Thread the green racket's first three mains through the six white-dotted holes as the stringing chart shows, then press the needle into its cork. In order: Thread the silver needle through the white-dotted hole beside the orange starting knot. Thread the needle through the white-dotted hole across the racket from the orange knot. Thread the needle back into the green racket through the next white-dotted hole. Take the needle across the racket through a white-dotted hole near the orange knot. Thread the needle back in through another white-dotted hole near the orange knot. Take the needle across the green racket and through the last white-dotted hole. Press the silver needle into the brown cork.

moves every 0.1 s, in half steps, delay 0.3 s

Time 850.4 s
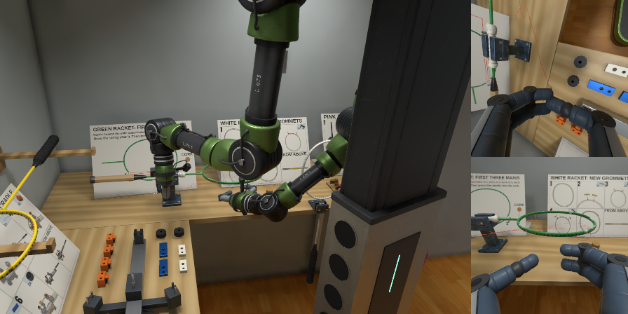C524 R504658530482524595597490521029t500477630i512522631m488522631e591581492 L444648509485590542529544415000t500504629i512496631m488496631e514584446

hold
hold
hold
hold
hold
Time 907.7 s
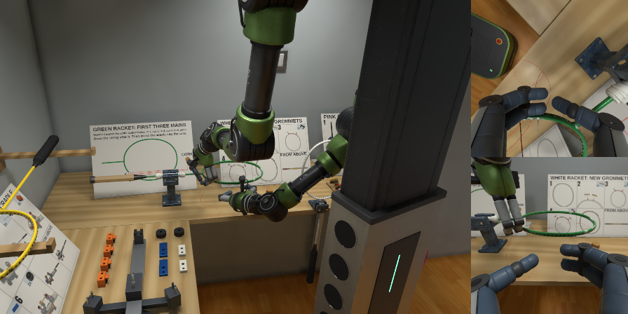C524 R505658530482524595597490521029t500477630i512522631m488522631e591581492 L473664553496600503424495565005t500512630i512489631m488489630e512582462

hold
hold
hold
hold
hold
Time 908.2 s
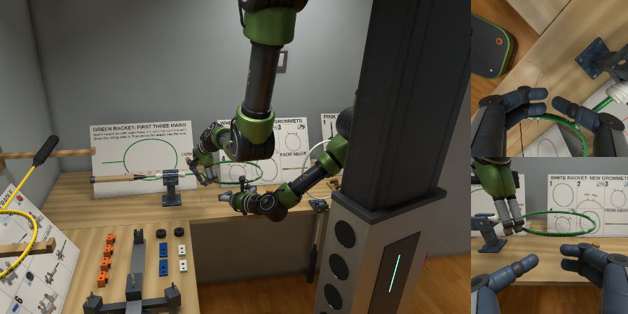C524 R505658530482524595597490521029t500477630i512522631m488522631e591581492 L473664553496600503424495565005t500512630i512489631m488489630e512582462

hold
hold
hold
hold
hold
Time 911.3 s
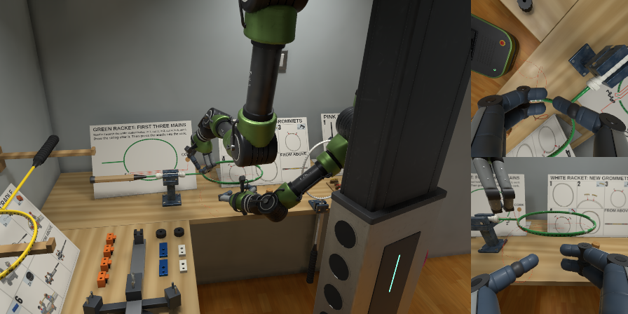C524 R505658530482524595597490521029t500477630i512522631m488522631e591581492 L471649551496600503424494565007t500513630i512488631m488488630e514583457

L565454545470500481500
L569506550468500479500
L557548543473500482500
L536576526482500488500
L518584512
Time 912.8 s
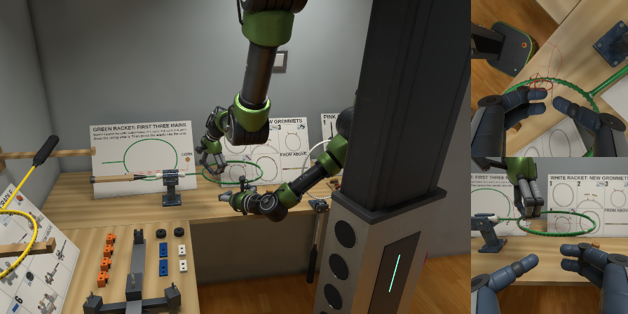C524 R505658531482524595597490521029t500477630i512522631m488522631e591581492 L483658560509598483425518564007t500513630i512488631m488488630e510577477

hold
hold
hold
hold
hold
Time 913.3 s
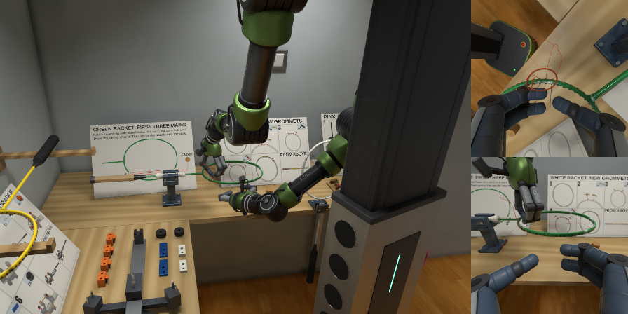C524 R505658530482524595597490521029t500477630i512522631m488522631e591581492 L483660560509598483425517564007t500513630i512488631m488488630e510577478

hold
hold
hold
hold
hold
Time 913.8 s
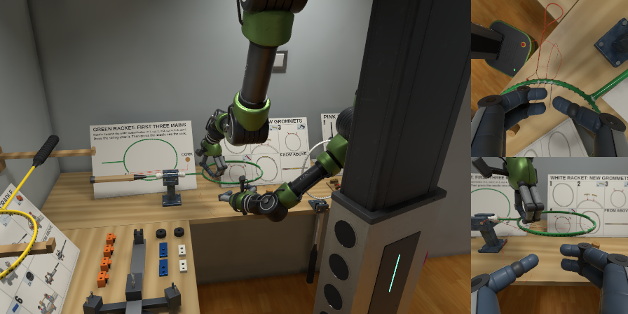C524 R505658530482524595597490521029t500477630i512522631m488522631e591581492 L483660560509598483425517564007t500513630i512488631m488488630e510577478

hold
L502504499
L502508499500498500500
L502510499
L502510499
L502508499501498502500
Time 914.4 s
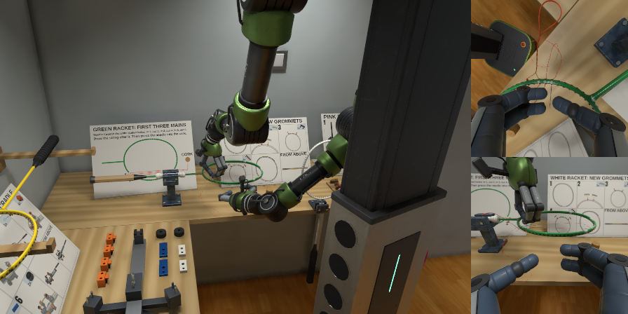C524 R505658530482524595597490521029t500477630i512522631m488522631e591581492 L483660560509598483425517564007t500513630i512488631m488488630e510577478

L501506498
L501504498
L501502498500498500500
hold
hold
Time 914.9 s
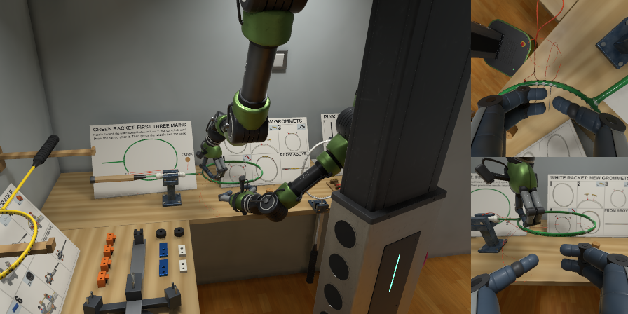C524 R505658530482524595597490521029t500477630i512522631m488522631e591581492 L483662560508598483424517563007t500513630i512488631m488488630e510577479

hold
hold
Lt500495500i500505500m500505500
hold
L502498499t500495500i500505500m500505500
Lt500495500i500505500m500505500
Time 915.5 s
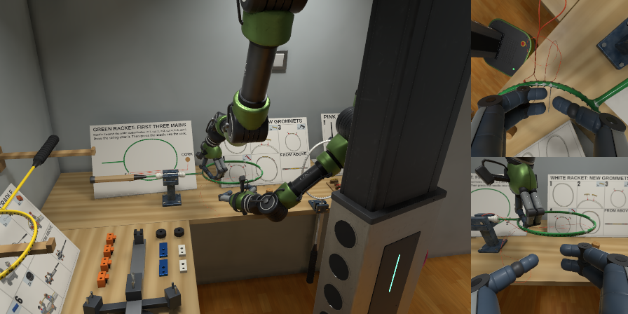C524 R505658530482524595597490521029t500477630i512522631m488522631e591581492 L483663559509598483423517562007t500513630i512489631m488488630e510577479

Lt500495500i500505500m500505500
Lt500495500i500501500m500505500
Lt500499499i500502499m500501499
Lt500496497i500504497m500503498
Li500505497m500504497
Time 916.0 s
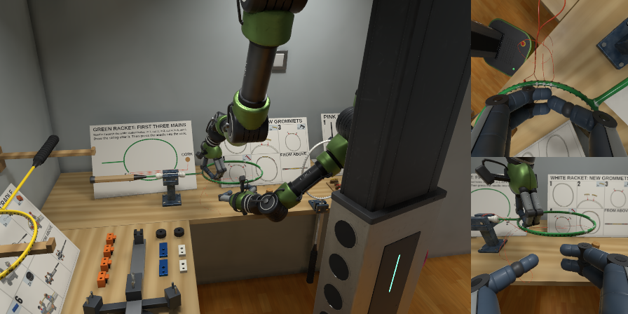C524 R505658530482524595597490521029t500477630i512522631m488522631e591581492 L483663560509598483423517562000t500506630i512494632m488495631e510577479

Lm500504498
Lt500496498
hold
hold
L499498498503502497500
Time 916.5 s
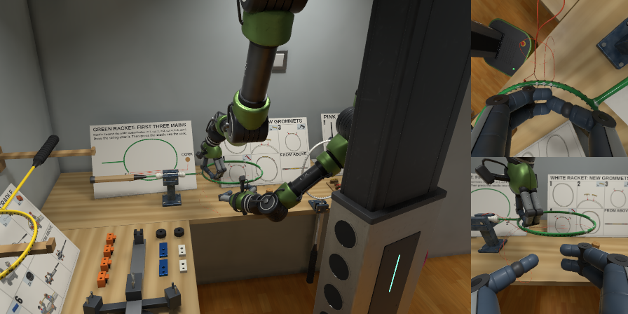C524 R505658530482524595597490521029t500477630i512522631m488522631e591581492 L483663560509598483423517562000t500505629i512495631m488496631e510577479

L499496498505502497500
L500494500507502494500
hold
hold
hold
L502498499502500499500
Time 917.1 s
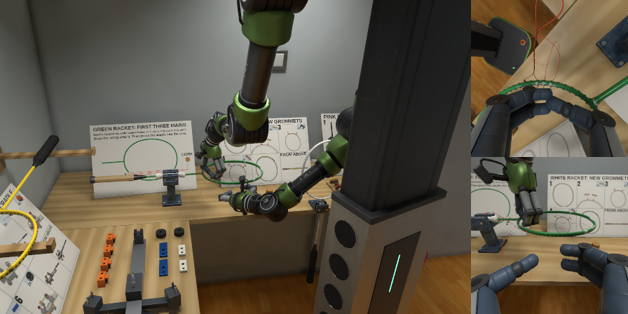C524 R505658530482524595597490521029t500477630i512522631m488522631e591581492 L483662560510598485424517563000t500504629i512495631m488496631e510577478

hold
hold
hold
hold
hold
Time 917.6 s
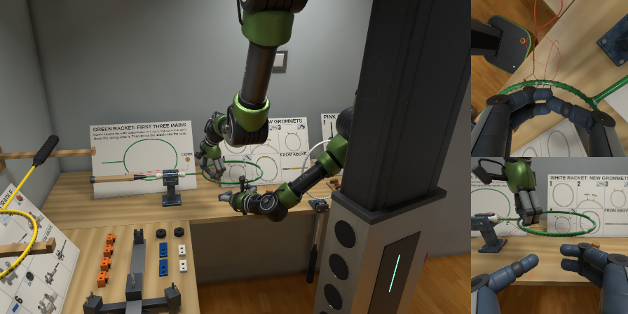C524 R505658530482524595597490521029t500477630i512522631m488522631e591581492 L483662560511598487425517563000t500504629i512495631m488496631e510578477

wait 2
L502498499
L502498501
L505498503
L507498504
L507498504
L507498504
L505498503
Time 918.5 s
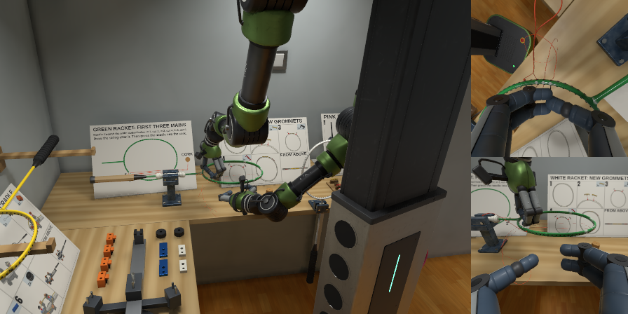C524 R505658530482524595597490521029t500477630i512522631m488522631e591581492 L483662560511598487425517563000t500504629i512495631m488496631e510577477

hold
hold
hold
hold
hold
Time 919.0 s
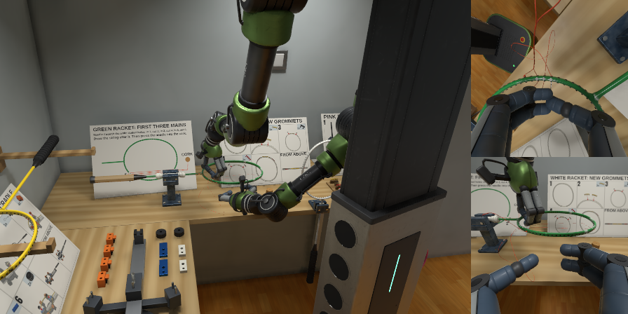C524 R505658530482524595597490521029t500477630i512522631m488522631e591581492 L484662561511598487425517563000t500504629i512496631m488496631e510577478

hold
hold
hold
hold
L502500501
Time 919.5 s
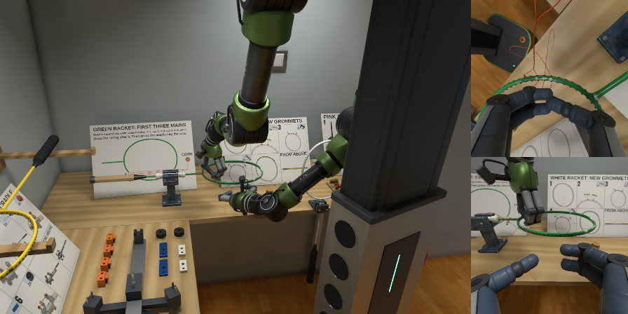C524 R505658530482524595597490521029t500477630i512522631m488522631e591581492 L484662561511598487425517563000t500504629i512496631m488496631e510577478

L505500503
L507500504
L507498504
L507498504
hold
L504498501
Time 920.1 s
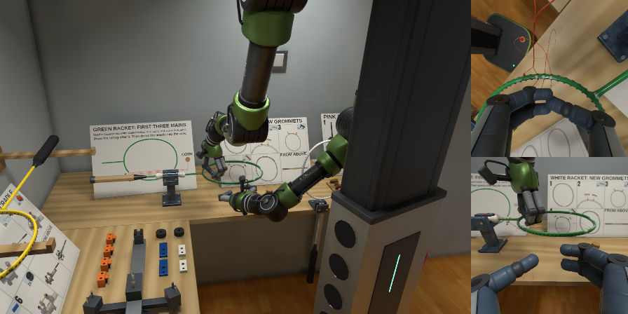C524 R505658530482524595597490521029t500477630i512522631m488522631e591581492 L484662562511598487425517563000t500504629i512496631m488496631e510577479

hold
hold
L502498499
hold
hold
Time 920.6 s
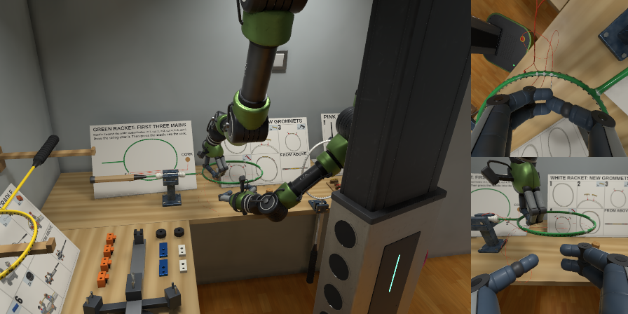C524 R505658530482524595597490521029t500477630i512522631m488522631e591581492 L485662562511598487425517563000t500504629i512496631m488496631e510577479

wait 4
L499498498503500497500
L496498499
L494498500503500497500
L494498500
L496498499
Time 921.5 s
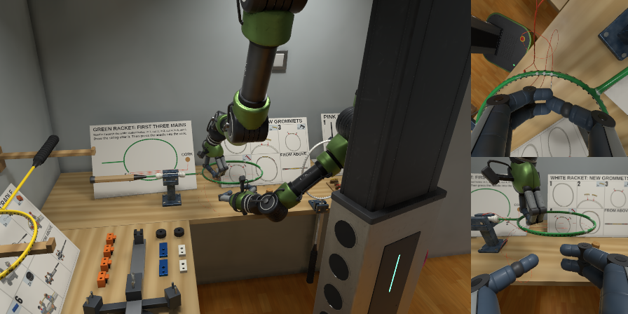C524 R505658530482524595597490521029t500477630i512522631m488522631e591581492 L485662562511598487425517563000t500504629i512496631m488496631e510577479

L496498499
L497498497
L497498495
L496498493
L496498493
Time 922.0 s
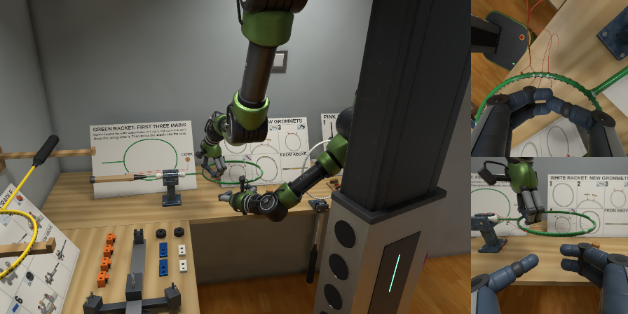C524 R505658530482524595597490521029t500477630i512522631m488522631e591581492 L484662562513598489425517564000t500504629i512496631m488496631e509577479

L496498493
hold
L496498493
L498498492
L498498492
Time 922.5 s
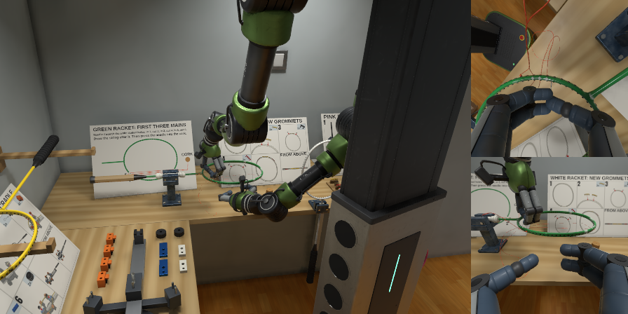C524 R505658530482524595597490521029t500477630i512522631m488522631e591581492 L483662562513599489425517564000t500504629i512496631m488496631e509577478

L498498492
L496498493
L498498492
L498498492
hold
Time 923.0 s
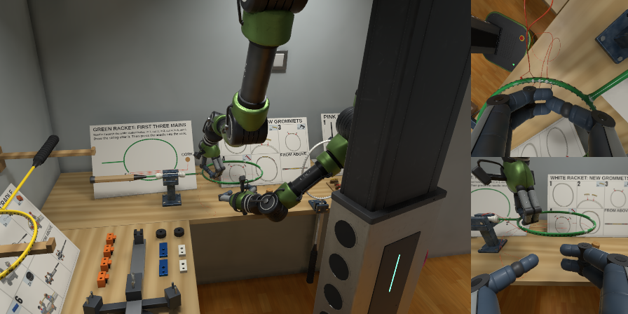C524 R505658531482524595597490521029t500477630i512522631m488522631e591581492 L483662561513599489425517564000t500504629i512496631m488496631e509577477

hold
L501498496
hold
hold
hold
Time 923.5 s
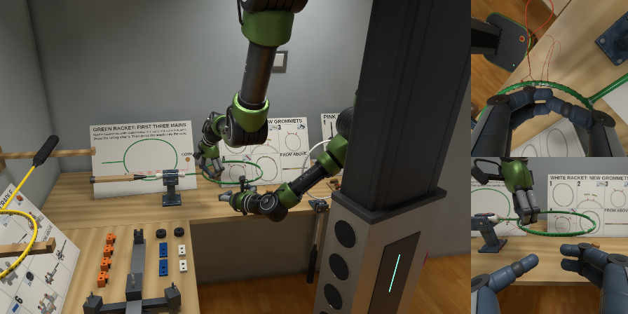C524 R505658531482524595597490521029t500477630i512522631m488522631e591581492 L482662560513598489425517564000t500504629i512496631m488496631e509578476

Lt500501500i500500499m500500499
hold
hold
Lt500499499i500502499m500502499
Lt500498499
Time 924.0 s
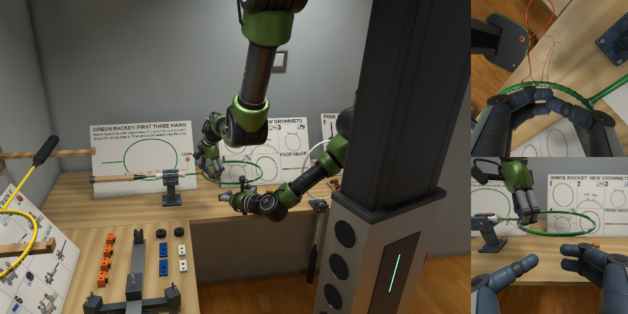C524 R505658531482524595597490521029t500477630i512522631m488522631e591581492 L482662560513598489425517564000t500504629i512496631m488496631e509578476

Lt500496499i500504499m500503499
hold
Lt500495498i500504498m500504498
L502498499t500495497i500505497m500505497
L502498501
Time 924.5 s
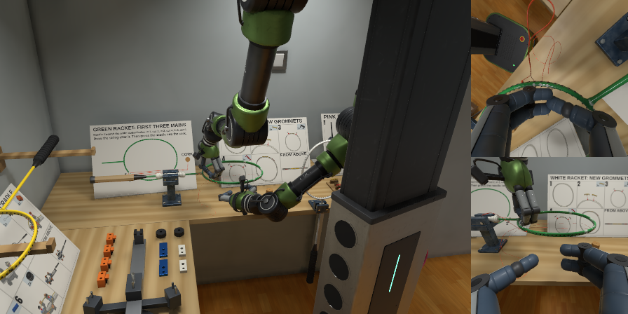C524 R505658530482524595597490521029t500477630i512522631m488522631e591581492 L482662560513598489425517564000t500505629i512496631m488496631e509578476

hold
L505500503
L505498505t500495497
L507498504
L509498504m500505497
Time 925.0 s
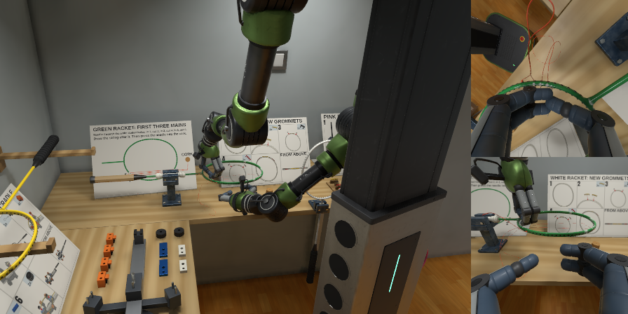C524 R505658530482524595597490521029t500477630i512522631m488522631e591581492 L482662560513598488425517564000t500503629i512496631m488496631e509578476

L511500501
L511498501i500506497
L508498500t500495496
Lt500494496
Li500506496m500506496
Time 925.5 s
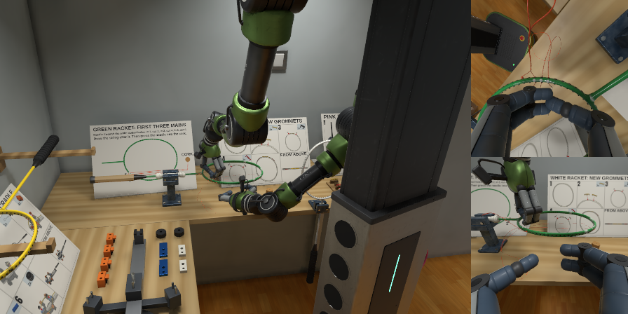C524 R505658530482524595597490521029t500477630i512522631m488522631e591581492 L483662561513599489425517564000t500503629i512496631m488496631e509577477

Lt500497498i500503498m500504498
Lm500503498
hold
hold
hold
